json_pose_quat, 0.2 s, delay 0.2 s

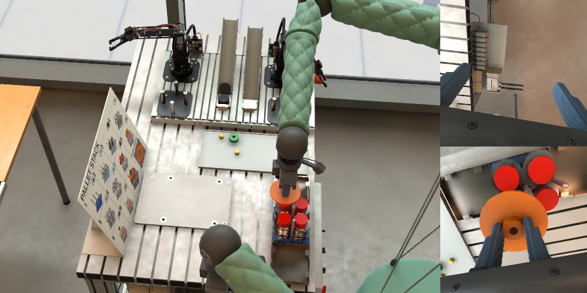R 592 67 142, 0 0 -100, -11 99 0, 27. L 698 483 276, 0 0 -100, 0 100 0, 110. Base. Camera 566 1105 1601, 13 -61 -78, -98 -20 0
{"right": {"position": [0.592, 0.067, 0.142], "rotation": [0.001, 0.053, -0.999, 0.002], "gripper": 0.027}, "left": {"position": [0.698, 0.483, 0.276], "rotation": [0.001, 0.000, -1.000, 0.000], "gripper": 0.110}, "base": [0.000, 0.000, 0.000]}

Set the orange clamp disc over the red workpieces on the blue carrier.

{"right": {"position": [0.560, 0.096, 0.135], "rotation": [0.001, 0.053, -0.999, 0.000], "gripper": 0.000}}
